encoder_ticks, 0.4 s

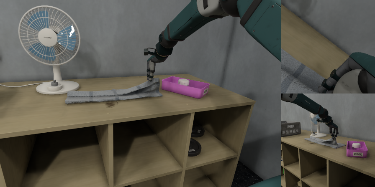R joints 3 48 66 25 6, 806 -18 769, 8 6 -100, 99 -13 7, 0, tips 15 39 124, 22 50 126, 3 51 124. Torso joints 399. Camera 14 336 993, 88 -34 -34, -35 -94 4
2080,2598,2799,2327,2118,0,15,39,124,22,50,126,3,51,124,399

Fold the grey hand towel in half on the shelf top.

2087,2803,2493,2450,2006,0,19,70,109,18,28,115,4,43,120,399
